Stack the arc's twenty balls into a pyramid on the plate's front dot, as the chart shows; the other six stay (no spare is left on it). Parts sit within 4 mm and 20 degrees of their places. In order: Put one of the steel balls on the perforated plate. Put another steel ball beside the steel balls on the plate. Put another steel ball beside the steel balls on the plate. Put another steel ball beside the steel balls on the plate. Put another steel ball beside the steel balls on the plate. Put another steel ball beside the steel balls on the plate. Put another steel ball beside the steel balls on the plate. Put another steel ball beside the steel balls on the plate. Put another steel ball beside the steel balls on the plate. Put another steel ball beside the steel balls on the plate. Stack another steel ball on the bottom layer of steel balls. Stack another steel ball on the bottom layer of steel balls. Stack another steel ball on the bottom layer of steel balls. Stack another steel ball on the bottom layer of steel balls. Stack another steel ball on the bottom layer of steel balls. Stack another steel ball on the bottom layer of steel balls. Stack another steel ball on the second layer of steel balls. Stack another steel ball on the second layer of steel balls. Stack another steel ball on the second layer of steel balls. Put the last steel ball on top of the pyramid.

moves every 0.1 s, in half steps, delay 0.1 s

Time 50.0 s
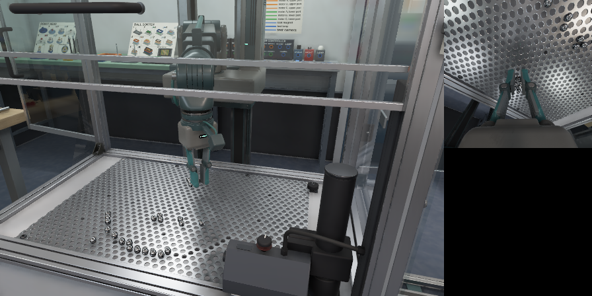C523 R487586407500600500414500449011e487527431

R496510519500496500500
hold
hold
hold
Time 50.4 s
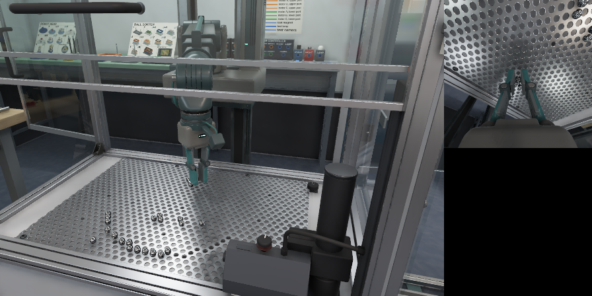C523 R487587411500600500415500447011e486529436

R500510500
R500518500
R500520500
R500516500
R500512500
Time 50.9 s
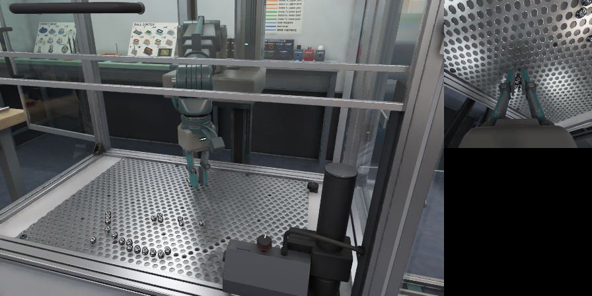C523 R487590411500600500415500447011e486531436

R500510500500500500508
hold
hold
hold
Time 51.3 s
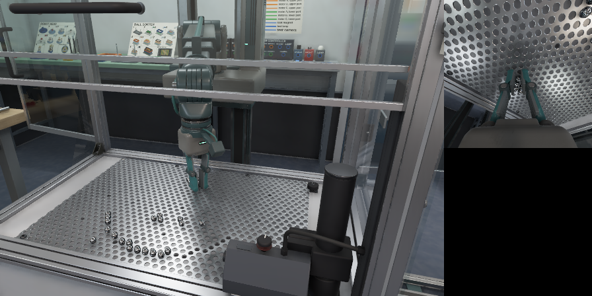C523 R487591411500600500415500447016e486532436

R500496500
R500482500
R497466498
R482462480500498500500
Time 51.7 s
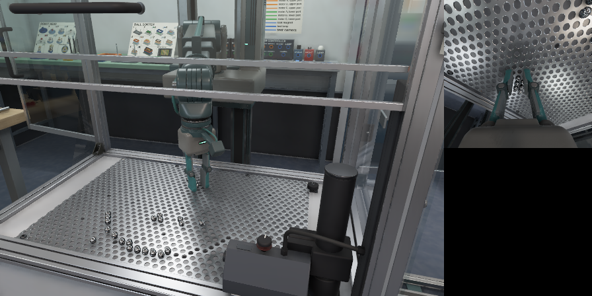C523 R487591411500600500415500447019e486531436

R465468460
R447476437500496500500
R433482422500496500500
R427484413500494500500
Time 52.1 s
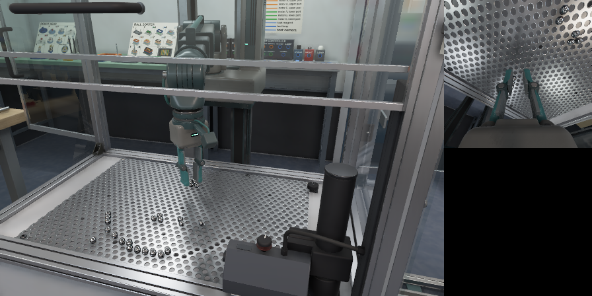C523 R482585406500600500416500446019e482527431

R424488411500494500500
R424490411500494500500
R422492413500494500500
R422494413500494500500
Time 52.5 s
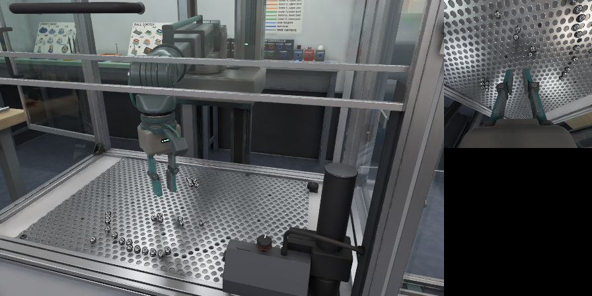C523 R469582391501600500418500443019e470525416

R422496413
R424500411499496502500
R425502412499494502500
R433504422
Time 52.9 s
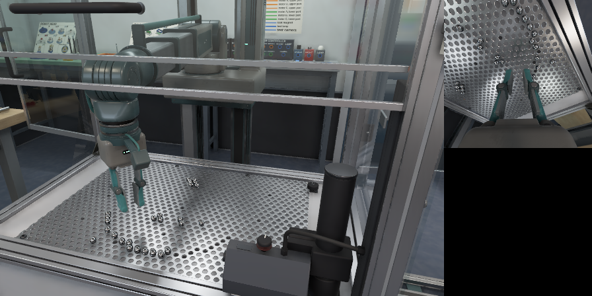C523 R455582375501600500420501441019e459524400

R444506438500496500500
R461508458
R477508474
R489506487
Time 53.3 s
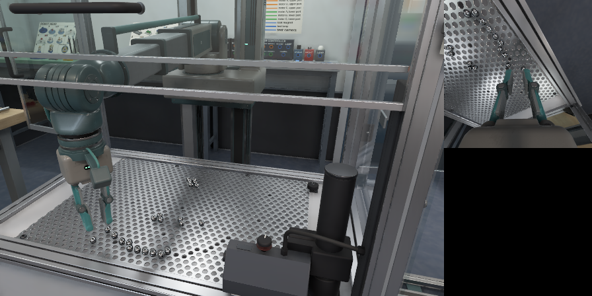C523 R445583364501600500421501438019e449525388

hold
hold
hold
R500520500
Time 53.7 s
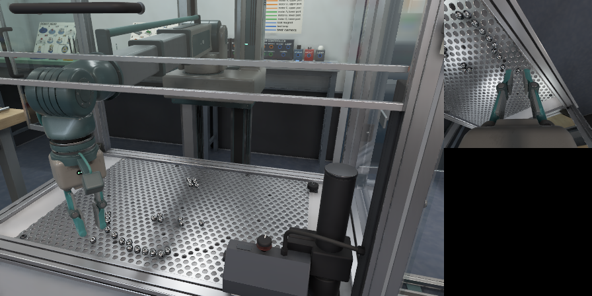C523 R444583362501600500421501438019e448526387

R500538500
R500546500
R500536500
R500522500
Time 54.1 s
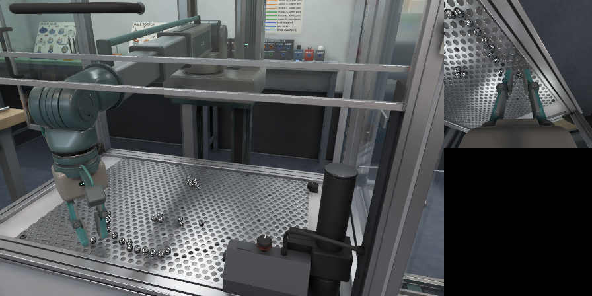C523 R444589362501600500421501438019e448530387

R500514500
hold
hold
R500500500500500500490
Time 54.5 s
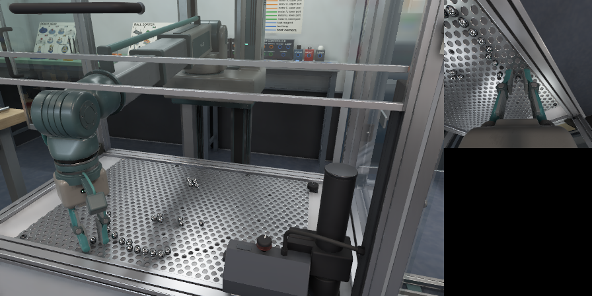C523 R444591362501600500421500438019e448533387

hold
hold
hold
R500496500
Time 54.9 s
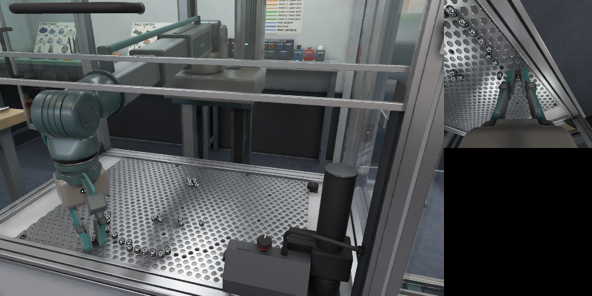C523 R444591362501600500421500438011e448533387

R500482500
R503468502
R516464519500510500500
R532470538500522500500
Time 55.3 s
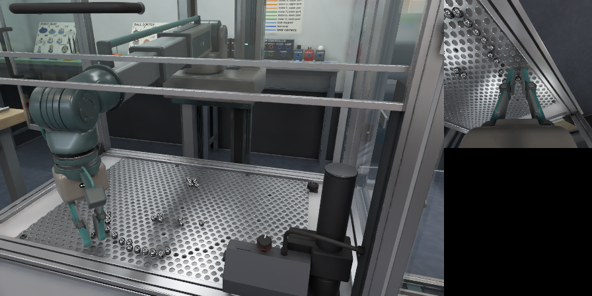C523 R444588362501600500421500439011e448530387

R549480559500534500500
R561486573500542500500
R568492580500546500500
R568496583500548500500
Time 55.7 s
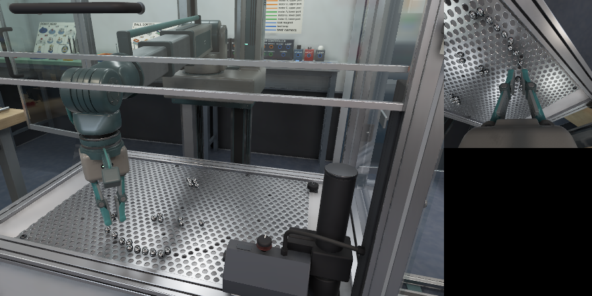C523 R452585372500600500410500456011e455527395

R568498583500548500500
R568500583500548500500
R568502583500548500500
R568502583501550498500
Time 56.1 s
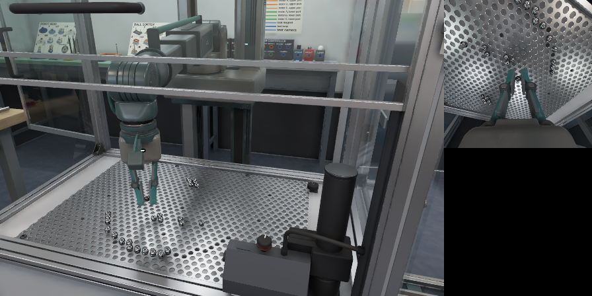C523 R464584387500600499401500483011e465526410

R567504585501550498500
R567508582501548498500
R560510575500542500500
R550512560500534500500
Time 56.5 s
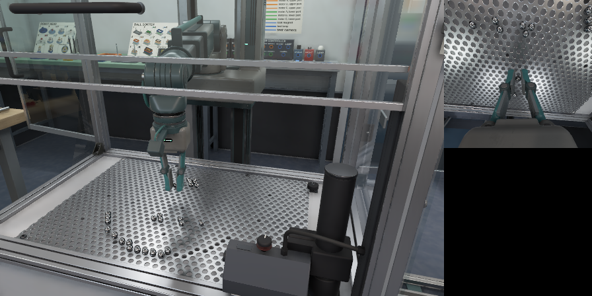C523 R476585401500600500401500512011e476527425

R534512542500524500500
R520510527501514498500
R509508511501508498500
R504504505
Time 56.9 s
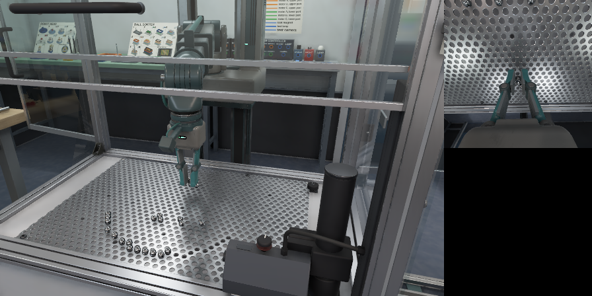C523 R482587408500600499404500526011e482528433

hold
hold
R500508500
R500518500
R500522500
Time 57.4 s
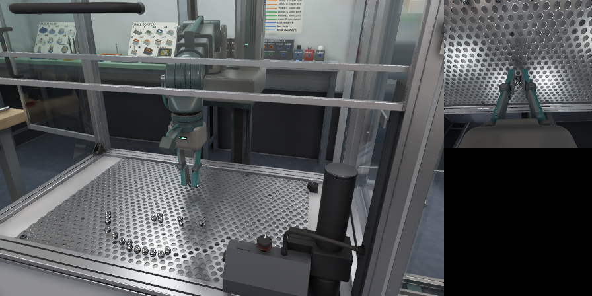C523 R482588409500600500404500527011e482529434

R500518500
R500512500
R500508500500500500508
hold
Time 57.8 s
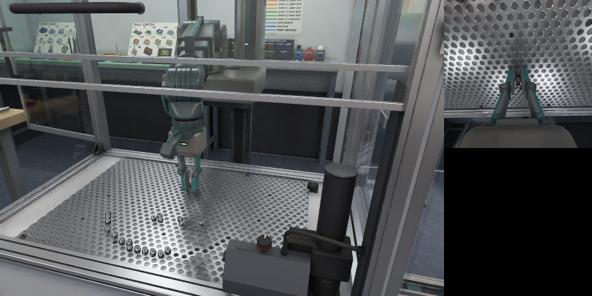C523 R482591409500600500404500527011e482532434

hold
hold
hold
hold
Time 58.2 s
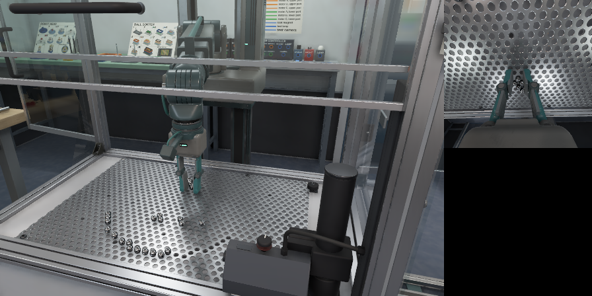C523 R482591409500600500404500527019e482532434

R500498500
R500482500
R501468498500498500500
R500464490500490500500
R501472478500478500500
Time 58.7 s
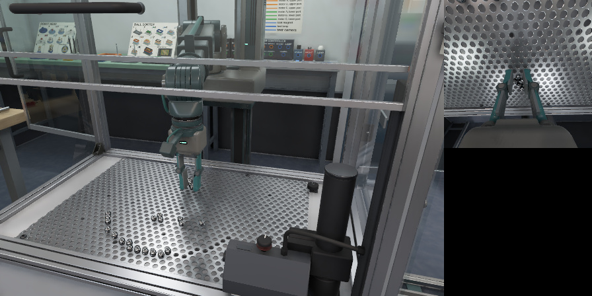C523 R482589409500600500404500527019e482530434

R500482466502466501500
R500488458500458500500
R498490454500454500500
R498492454500452500500
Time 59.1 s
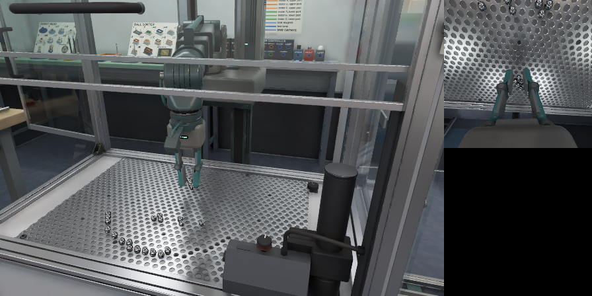C523 R482585404500600500401500510019e482527429

R498492454500452500500
R499492453500452500500
R500494456500452500500
R500494456500452500500
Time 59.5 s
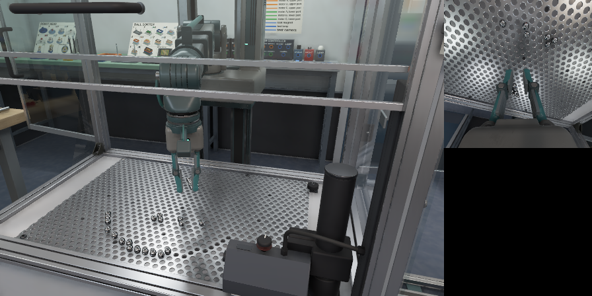C523 R482583396500600500402500482019e482526421

R500496456500452500500
R498496454500452500500
R498496454500452500500
R498496454499452502500
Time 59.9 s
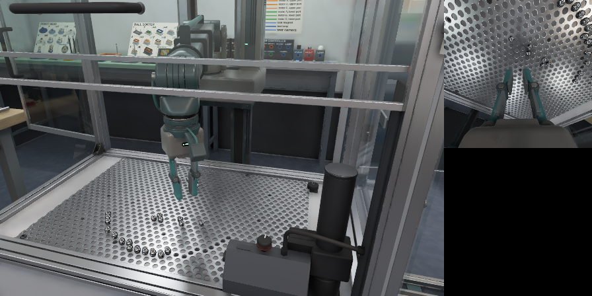C523 R482583388500600501411500454019e482525413

R499496457497454500500
R499498457498454499500
R499498457500452500500
R499498457500452500500
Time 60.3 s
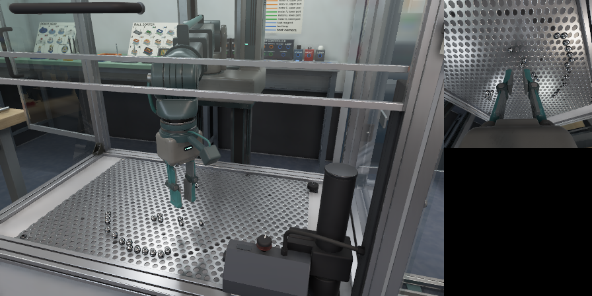C523 R481582380500600500428500431019e481524406

R499498457500452500500
R497498456500452500500
R497500456500452500500
R497500456500452500500
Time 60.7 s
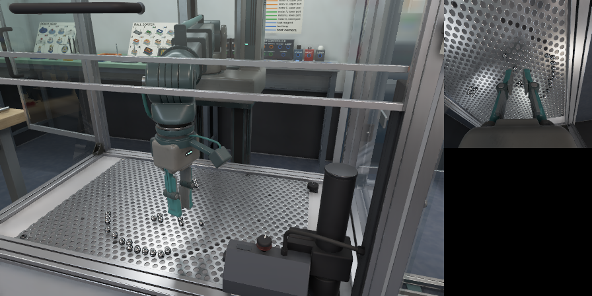C523 R481582373500600500451500413019e481524398

R496500458500452500500
R496500458500452500500
R496502458500454500500
R497504459500454500500
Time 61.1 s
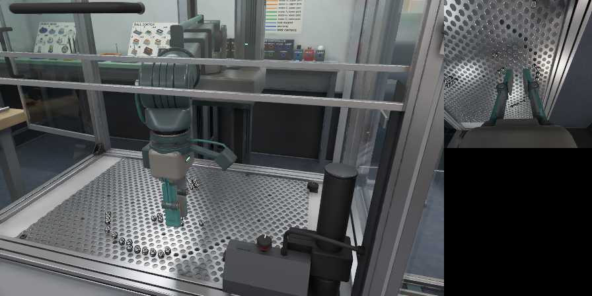C523 R480582365500600500478500403019e481524390

R497504463498460499500
R497506470498466499500
R497506480500476500500
R499506487500484500500
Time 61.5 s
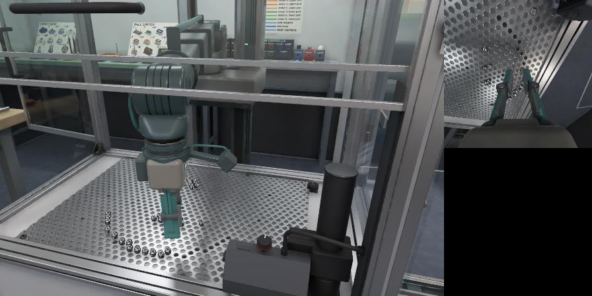C523 R480582359500600500502500400019e480525384

R499504494
R500502497
hold
hold
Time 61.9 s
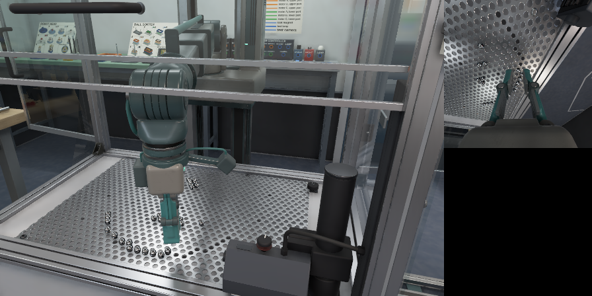C523 R480583357500600500510500400019e480525382

R500522500
R500540500
R500546500
R500536500
R500522500
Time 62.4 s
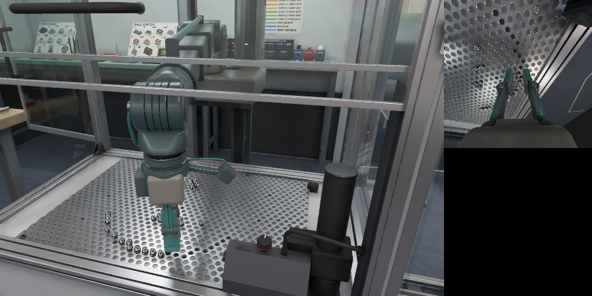C523 R480588357500600500509500400019e480530382

R500514500
hold
hold
R500500500500500500490
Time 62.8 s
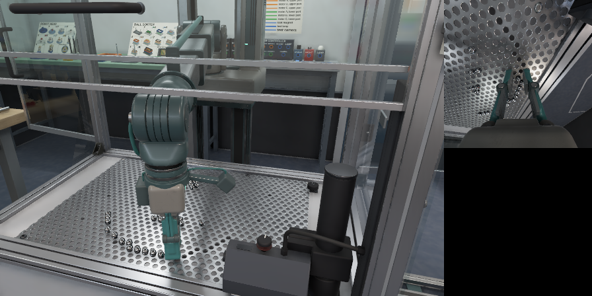C523 R480591357500600500509500400019e480533382

hold
hold
hold
hold
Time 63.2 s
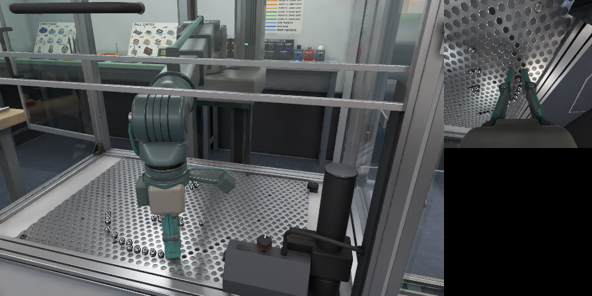C523 R480591357500600500509500400011e480533382

hold
R500498500
R500482500
R501468506
R503462530500498500500
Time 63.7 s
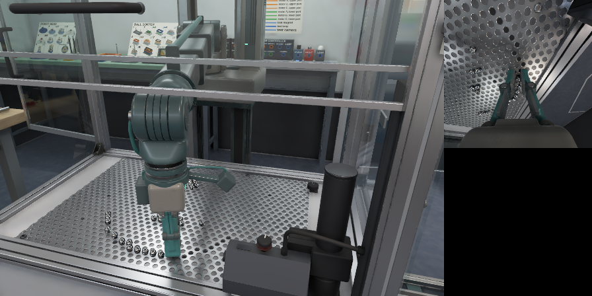C523 R480590357500600500509500400011e480532382

R509470560500496500500
R514480594500494500500
R518486616500492500500
R520492627500490500500
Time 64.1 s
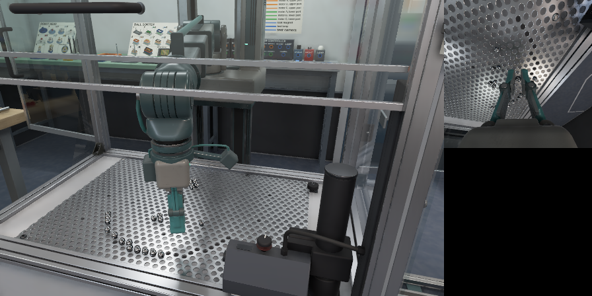C523 R481585368500600500512500401011e481527390

R519496632500490500500
R521500633500490500500
R521502633500490500500
R521504633500490500500
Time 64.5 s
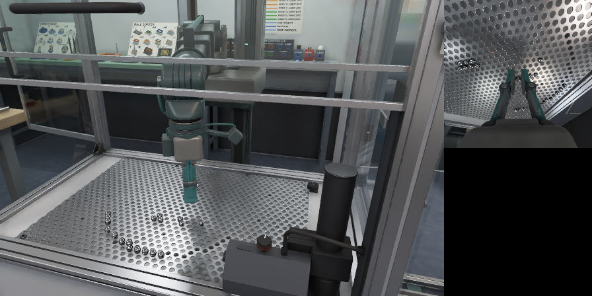C523 R485584391500600500518500402011e484526413

R519506629502490501500
R517510613502492501500
R515512592500494500500
R511512564501496498500
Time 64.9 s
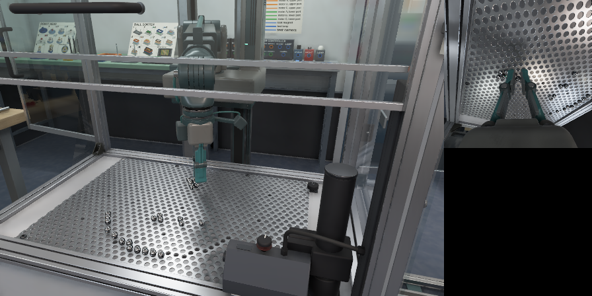C523 R488585412500600500523500403011e487527435

R505512541
hold
hold
hold
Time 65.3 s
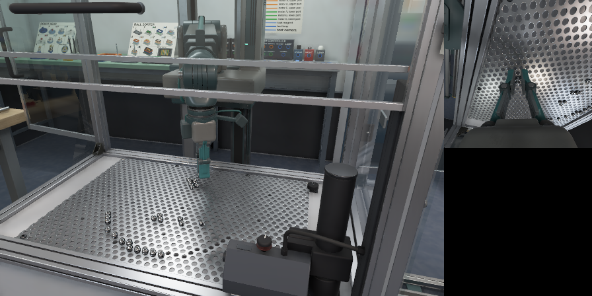C523 R489587419500600500524500403011e488528444

R500500500
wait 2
R500510500
R500518500
R500522500
R500518500
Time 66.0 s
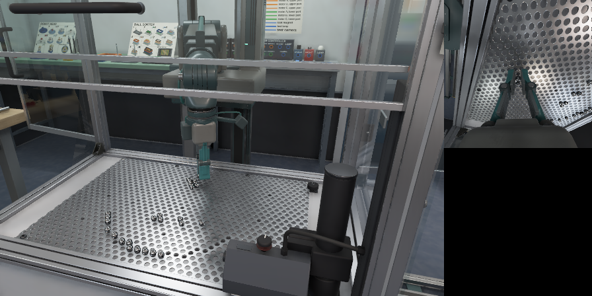C523 R489589419500600500524500403011e488530444

R500512500
R500508500499500502508
hold
hold
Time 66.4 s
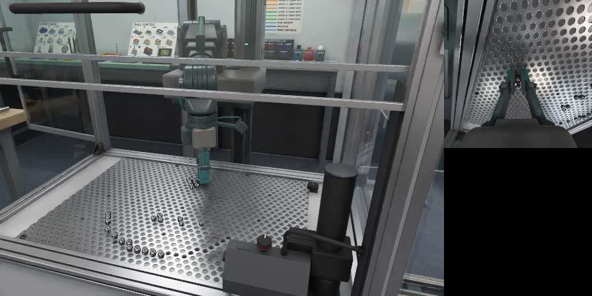C523 R489591419500600500524500403011e488532444

hold
R500498500
R500482500
R500468497
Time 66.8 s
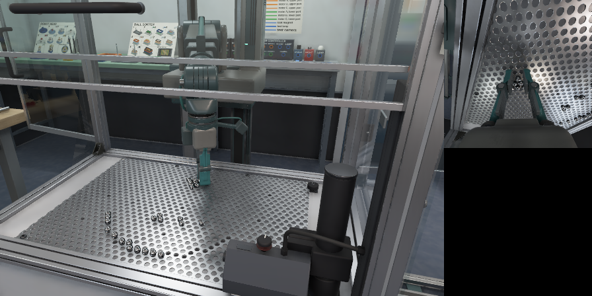C523 R489591419500600500524500403019e488532444

R495462477500504500500
R490468449500512500500
R486476416501518498500
R483482397501524498500
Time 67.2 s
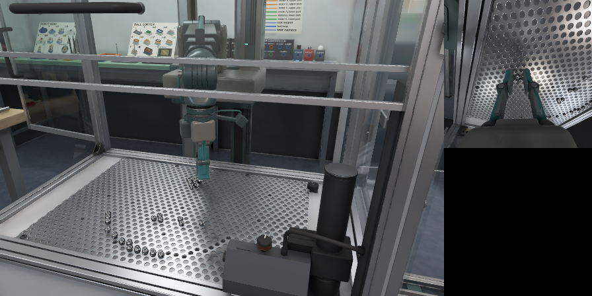C523 R488586416500600500522500402019e487527441

R481486386500526500500
R478488383500528500500
R478490383500528500500
R478492383500526500500
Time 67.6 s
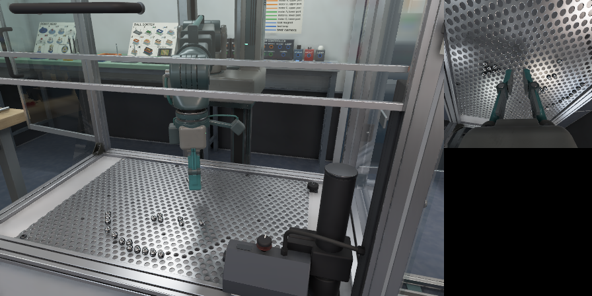C523 R485583397500600500507500400019e485525422

R479494382499526502500
R479496382499526502500
R478498383500528500500
R478500386500526500500
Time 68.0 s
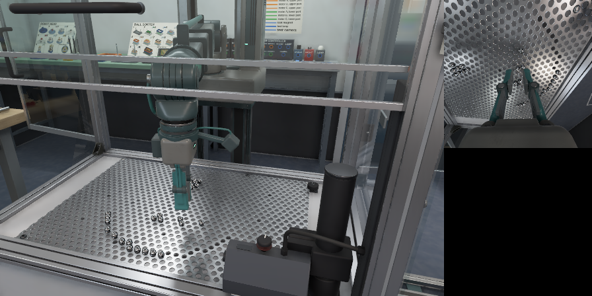C523 R481582377500600500491500400019e481524402

R481502400500524500500
R485506418497520500500
R489508443497514500500
R494508464
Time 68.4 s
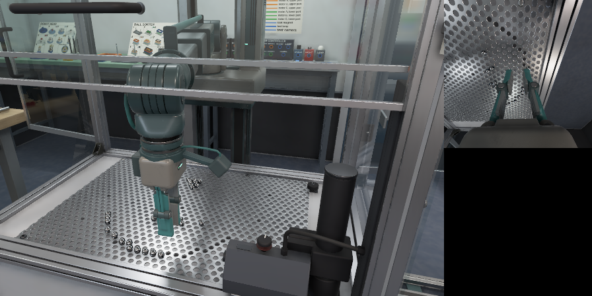C523 R478582359500600501477501403019e478524384

R497506483500504500500
hold
hold
R500500500
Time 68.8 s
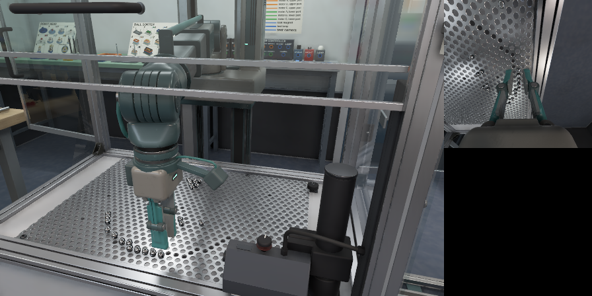C523 R477583354500600500473500404019e478525379

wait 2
R501520498
R501540498
R500546500
R500536500
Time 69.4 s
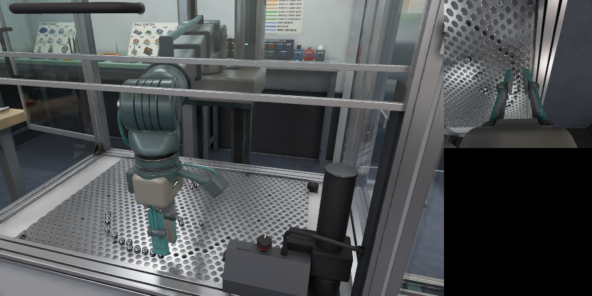C523 R477587354500600500473500404019e478528379

R500522500
R500514500
R500508500
hold
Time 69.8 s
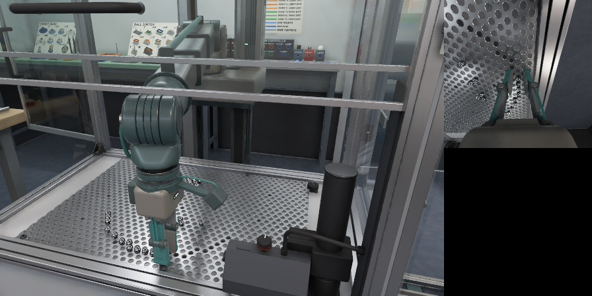C523 R477591354500600500473500404019e478532379

R502500501500500500490
hold
hold
R500500500
